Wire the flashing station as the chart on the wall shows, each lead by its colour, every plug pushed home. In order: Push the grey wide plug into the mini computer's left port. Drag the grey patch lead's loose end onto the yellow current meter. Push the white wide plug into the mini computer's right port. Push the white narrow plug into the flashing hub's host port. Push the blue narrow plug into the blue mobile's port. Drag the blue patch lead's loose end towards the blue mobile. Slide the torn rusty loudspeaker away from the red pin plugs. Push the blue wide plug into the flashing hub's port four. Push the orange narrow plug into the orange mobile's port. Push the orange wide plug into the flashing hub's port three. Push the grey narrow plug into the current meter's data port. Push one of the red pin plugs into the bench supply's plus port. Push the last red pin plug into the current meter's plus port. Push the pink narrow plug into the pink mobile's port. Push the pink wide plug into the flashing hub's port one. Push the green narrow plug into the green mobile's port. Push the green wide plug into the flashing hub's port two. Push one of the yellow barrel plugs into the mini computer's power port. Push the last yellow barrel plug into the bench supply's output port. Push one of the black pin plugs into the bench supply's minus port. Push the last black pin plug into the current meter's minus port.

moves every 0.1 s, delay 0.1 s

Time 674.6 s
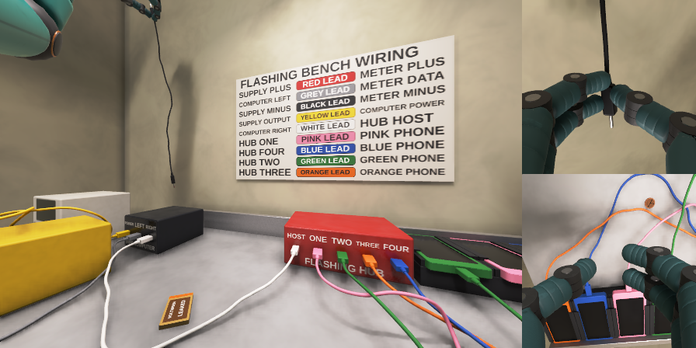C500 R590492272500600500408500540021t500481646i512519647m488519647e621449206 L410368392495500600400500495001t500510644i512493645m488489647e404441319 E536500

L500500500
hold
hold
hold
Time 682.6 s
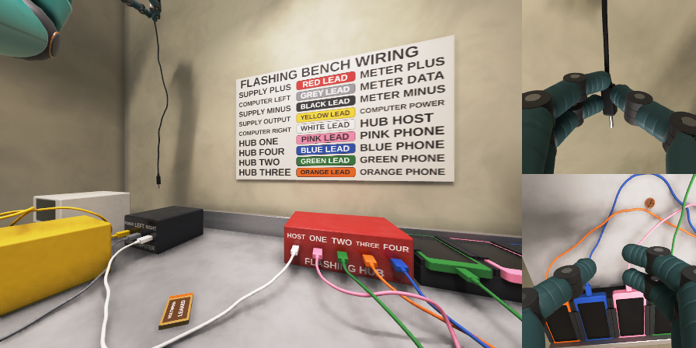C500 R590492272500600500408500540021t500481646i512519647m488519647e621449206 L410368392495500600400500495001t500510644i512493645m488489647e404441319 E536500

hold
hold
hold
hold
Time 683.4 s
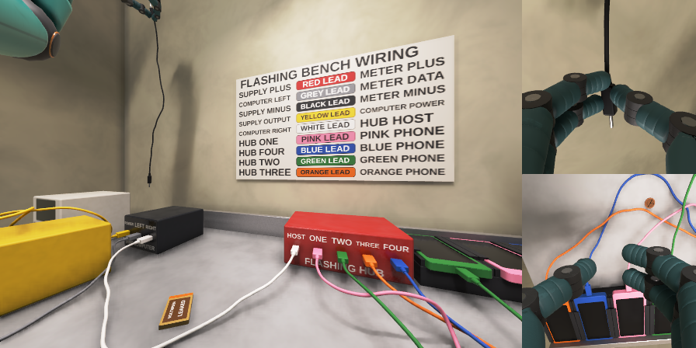C500 R590492272500600500408500540021t500481646i512519647m488519647e621449206 L410368392495500600400500495001t500510644i512493645m488489647e404441319 E536500

hold
hold
hold
hold
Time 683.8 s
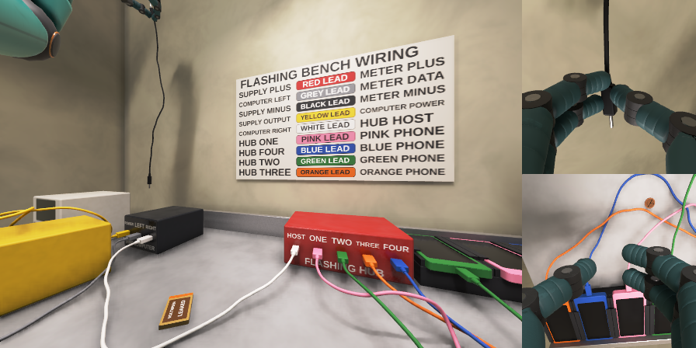C500 R590492272500600500408500540021t500481646i512519647m488519647e621449206 L410368392495500600400500495001t500510644i512493645m488489647e404441319 E536500

hold
hold
hold
hold
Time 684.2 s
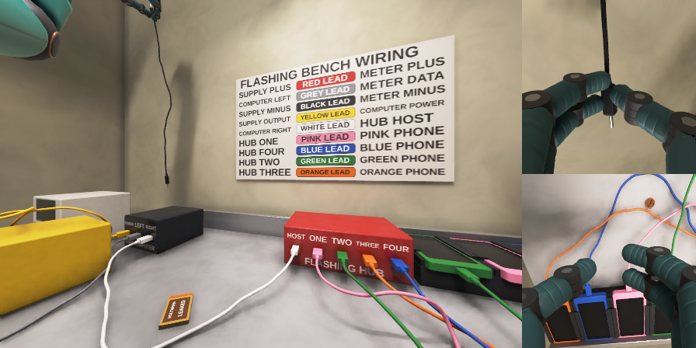C500 R590492272500600500408500540021t500481646i512519647m488519647e621449206 L410368392495500600400500495001t500510644i512493645m488489647e404441319 E536500

hold
hold
hold
hold
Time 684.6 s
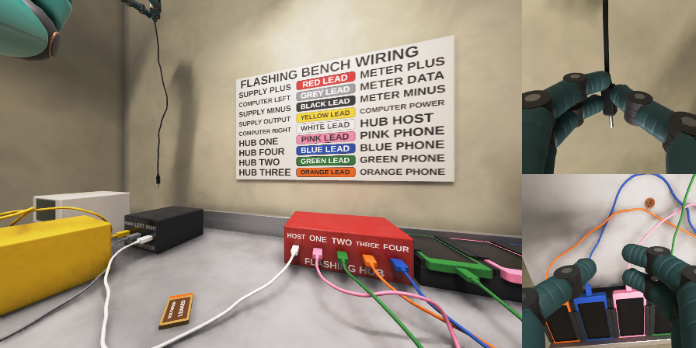C500 R590492272500600500408500540021t500481646i512519647m488519647e621449206 L410368392495500600400500495001t500510644i512493645m488489647e404441319 E536500

hold
hold
hold
hold
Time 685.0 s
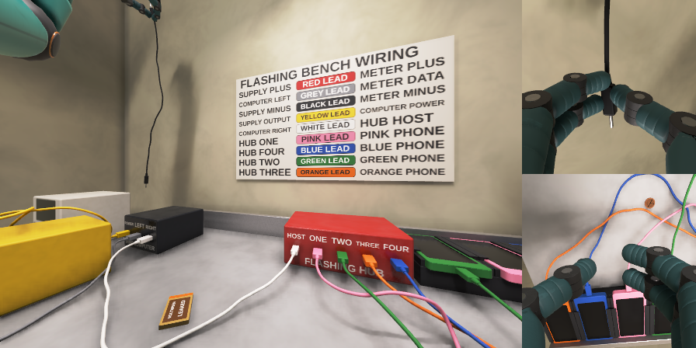C500 R590492272500600500408500540021t500481646i512519647m488519647e621449206 L410368392495500600400500495001t500510644i512493645m488489647e404441319 E536500

hold
hold
hold
hold
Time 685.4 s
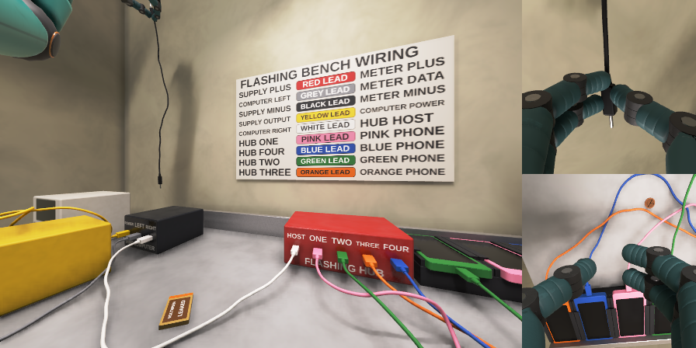C500 R590492272500600500408500540021t500481646i512519647m488519647e621449206 L410368392495500600400500495001t500510644i512493645m488489647e404441319 E536500

hold
hold
hold
hold
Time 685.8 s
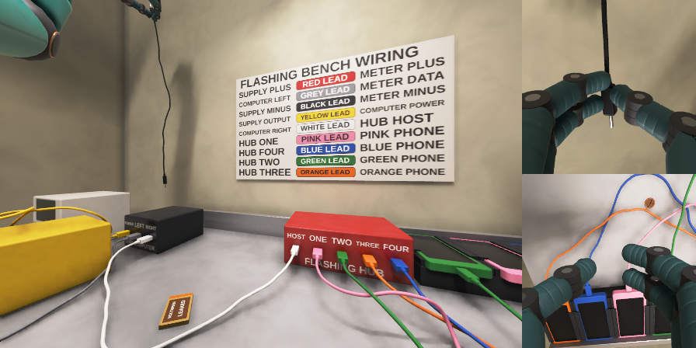C500 R590492272500600500408500540021t500481646i512519647m488519647e621449206 L410368392495500600400500495001t500510644i512493645m488489647e404441319 E536500

hold
hold
hold
hold
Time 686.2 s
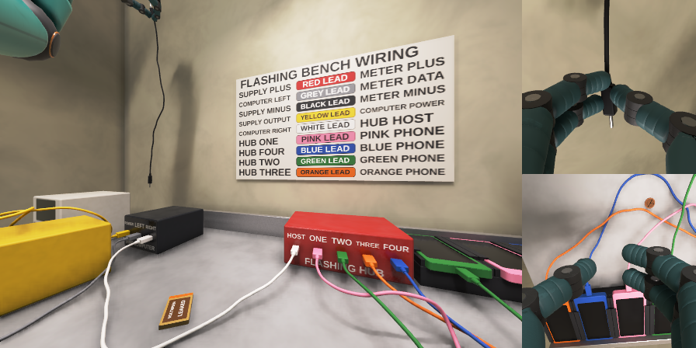C500 R590492272500600500408500540021t500481646i512519647m488519647e621449206 L410368392495500600400500495001t500510644i512493645m488489647e404441319 E536500

hold
hold
hold
hold
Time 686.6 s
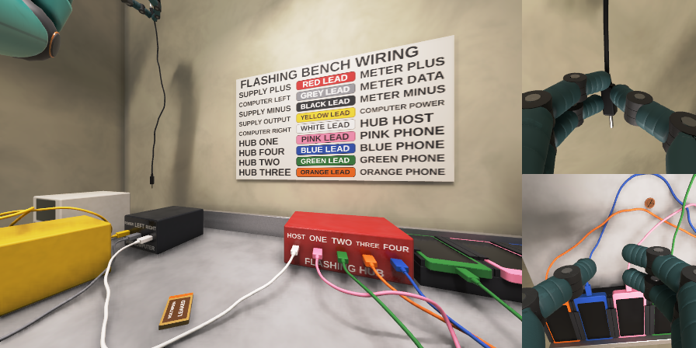C500 R590492272500600500408500540021t500481646i512519647m488519647e621449206 L410368392495500600400500495001t500510644i512493645m488489647e404441319 E536500

hold
hold
hold
hold
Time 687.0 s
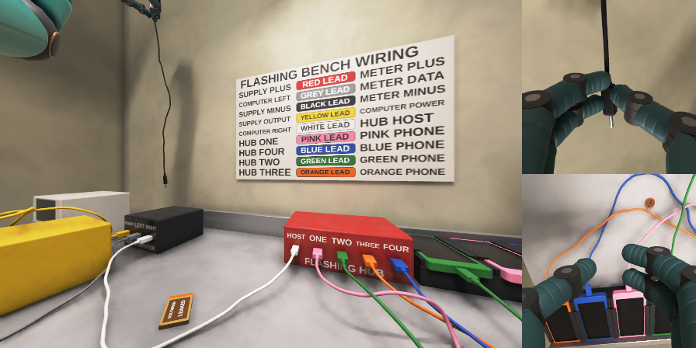C500 R590492272500600500408500540021t500481646i512519647m488519647e621449206 L410368392495500600400500495001t500510644i512493645m488489647e404441319 E536500

hold
hold
hold
hold
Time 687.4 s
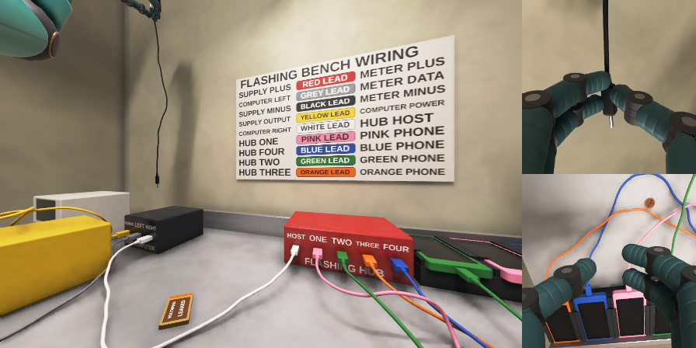C500 R590492272500600500408500540021t500481646i512519647m488519647e621449206 L410368392495500600400500495001t500510644i512493645m488489647e404441319 E536500

hold
hold
hold
hold
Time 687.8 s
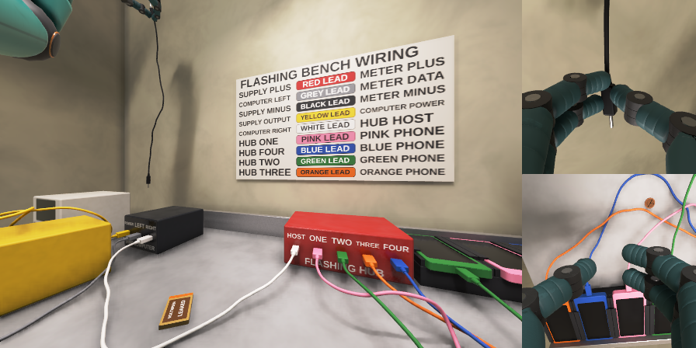C500 R590492272500600500408500540021t500481646i512519647m488519647e621449206 L410368392495500600400500495001t500510644i512493645m488489647e404441319 E536500

hold
hold
hold
hold
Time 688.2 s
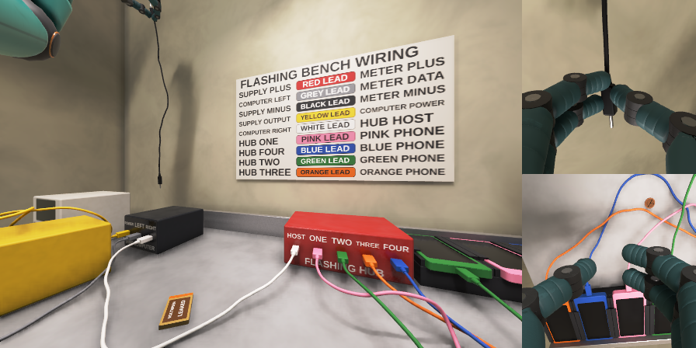C500 R590492272500600500408500540021t500481646i512519647m488519647e621449206 L410368392495500600400500495001t500510644i512493645m488489647e404441319 E536500

hold
hold
hold
hold
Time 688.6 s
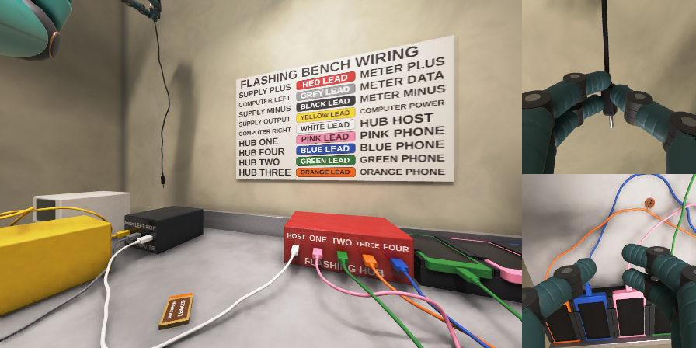C500 R590492272500600500408500540021t500481646i512519647m488519647e621449206 L410368392495500600400500495001t500510644i512493645m488489647e404441319 E536500

hold
hold
hold
hold
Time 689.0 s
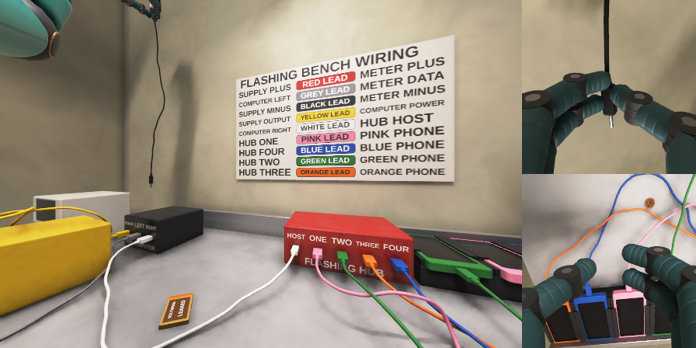C500 R590492272500600500408500540021t500481646i512519647m488519647e621449206 L410368392495500600400500495001t500510644i512493645m488489647e404441319 E536500

hold
hold
hold
hold
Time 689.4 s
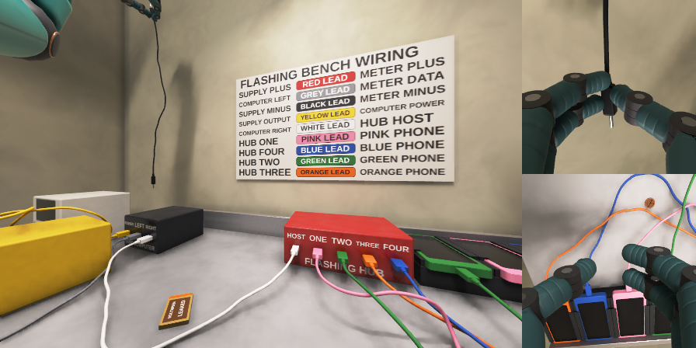C500 R590492272500600500408500540021t500481646i512519647m488519647e621449206 L410368392495500600400500495001t500510644i512493645m488489647e404441319 E536500

hold
hold
L501499497499501500500
L504499492499502501500
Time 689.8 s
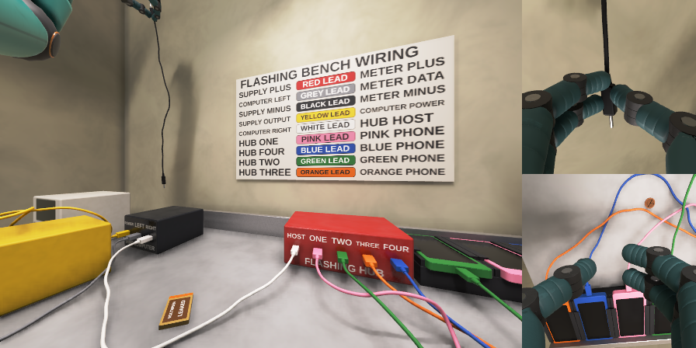C500 R590492272500600500408500540021t500481646i512519647m488519647e621449206 L410368392495500600400500495001t500510644i512493645m488489647e404441319 E536500

L508498485499503501500
L510499480498505500500
L513499477497506500500
L514499475497506500500
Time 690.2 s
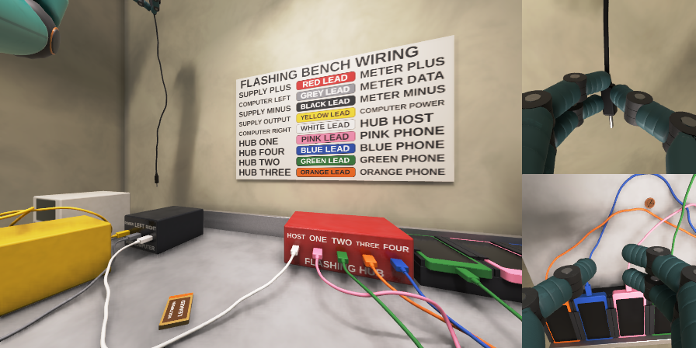C500 R590492272500600500408500540021t500481646i512519647m488519647e621449206 L414368385501503600400500501001t500510644i512493645m488489647e404440318 E536500

L515498474497506500500
L514498473497506500500
L514499473497506501500
L514499474497506501500
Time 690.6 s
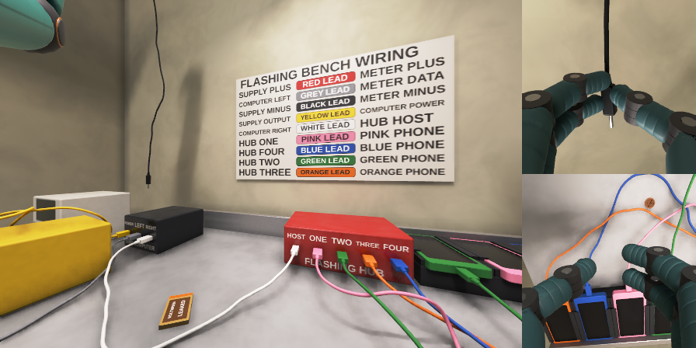C500 R590492272500600500408500540021t500481646i512519647m488519647e621449206 L421367373510507599400499510001t500510644i512493646m488489647e406438319 E536500

L514499475497506500500e506491499
L514498475497506500500e506490498
L513499477497506500500e505490497
L513499479497506500500e502491496
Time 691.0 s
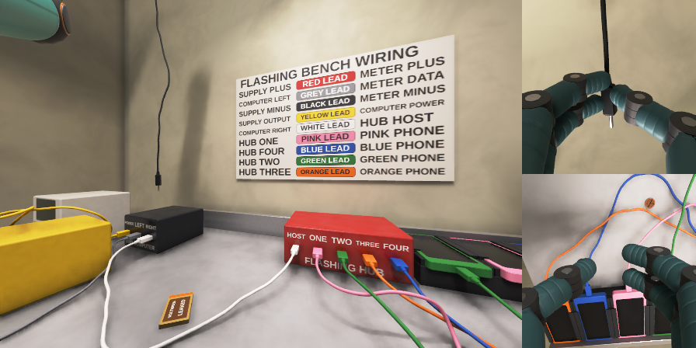C500 R590492272500600500408500540021t500481646i512519647m488519647e621449206 L427366362518511598402500519001t500510644i512493646m488489647e409434318 E536500

L508500485498504500500
L504500490499503500500
L502501496
hold
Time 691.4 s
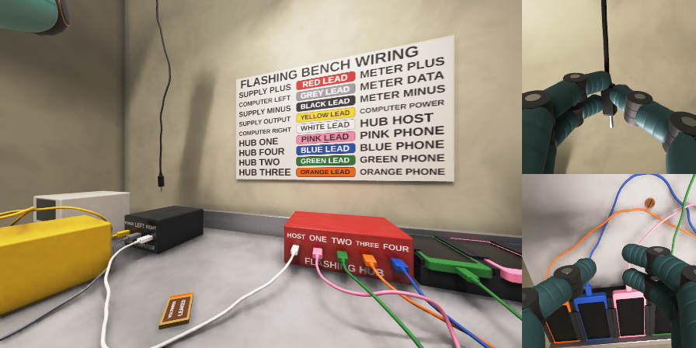C500 R590492272500600500408500540021t500481646i512519647m488519647e621449206 L430367356524514596403500524001t500509644i512493646m488489647e409431317 E536500

hold
hold
L501499500
L502500501 B500500501
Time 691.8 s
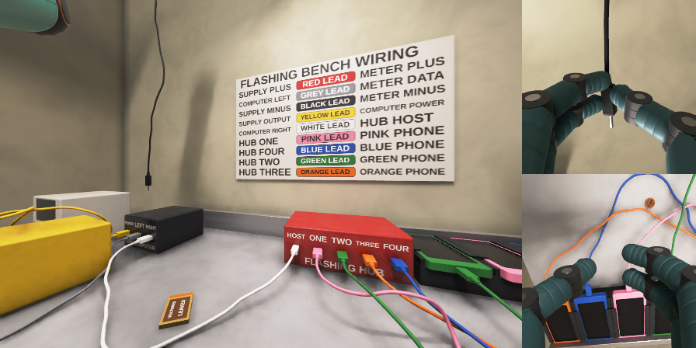C500 R590492272500600500408500540021t500481646i512519647m488519647e621449206 L431367356524514596403500524001t500509644i512493646m488489647e410431317 E536500

L504500502 B499500503
L506500503500501500500 B499500505
L508500504500502500500 B499500507
L510500505500502500500 B498499509
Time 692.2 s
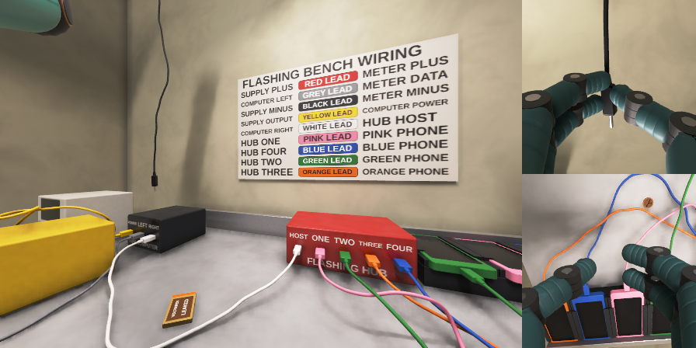C500 R590492272500600500408500539021t500481646i512519647m488519647e621449206 L432367357525514596403500525001t500509644i512493646m488489647e410431318 E536500

L512500506500502500500 B497499510
L514499506500503500500 B497500512
L515499507500503500500 B497500513
L516501509500503500500 B497499515
